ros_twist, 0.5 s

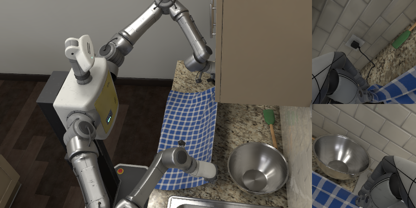R 609 -248 186, 8 12 -99, 100 -2 8, 0, tips 17 40 135, 18 56 136, 7 48 68, -11 46 60. L 617 347 184, 7 35 -94, -97 -20 -14, 0, tips 17 -41 136, 22 -54 136, 7 -48 68, -11 -47 60. Camera 660 -923 1409, -21 64 -74, 98 18 -13

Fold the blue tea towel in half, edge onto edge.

right_twist: {linear: {x: 0.112, y: -0.001, z: -0.185}, angular: {x: 0.12, y: -0.54, z: -0.08}}
right_gripper: {position: 0.000}
right_thumb: {thumb_x: 0.000, thumb_y: 0.000, thumb_z: 0.000}
right_index: {index_x: 0.000, index_y: 0.000, index_z: 0.000}
right_middle: {middle_x: 0.000, middle_y: 0.000, middle_z: 0.000}
right_ring: {ring_x: 0.000, ring_y: 0.000, ring_z: 0.000}
left_twist: {linear: {x: 0.111, y: -0.004, z: -0.183}, angular: {x: 0.15, y: -0.18, z: 0.00}}
left_gripper: {position: 0.000}
left_thumb: {thumb_x: 0.002, thumb_y: 0.000, thumb_z: 0.000}
left_index: {index_x: 0.000, index_y: 0.000, index_z: 0.000}
left_middle: {middle_x: 0.000, middle_y: 0.000, middle_z: 0.000}
left_ring: {ring_x: 0.000, ring_y: 0.000, ring_z: 0.000}
